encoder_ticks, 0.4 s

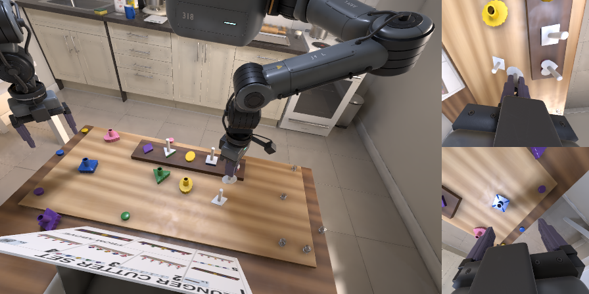R joints 102 61 -121 106 -69 0 84, 441 -370 157, 0 0 -100, 77 -64 0, 94. L joints 88 33 -112 112 -69 -10 57, 400 152 112, 1 0 -100, -94 34 0, 10. Torso joints 619. Base. Camera 828 133 604, -73 -4 -69, -16 98 11
3208,2742,674,3255,1265,2047,2999,94,3053,2429,776,3321,1259,1935,2696,10,619,0,0,2048

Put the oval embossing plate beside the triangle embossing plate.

3207,2742,674,3255,1266,2047,2998,94,3074,2285,784,3372,1243,1946,3232,0,620,0,0,2048
